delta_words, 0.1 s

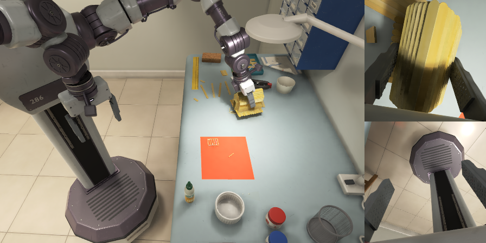R -254 471 433, 0 100 0, -75 0 -66, 104. L 264 668 749, 36 93 9, 23 0 -97, 71. Camera 739, -3 73 68, 100 4 0

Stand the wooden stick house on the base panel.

R right 0 L right 44 away 33 cw 8 close 10
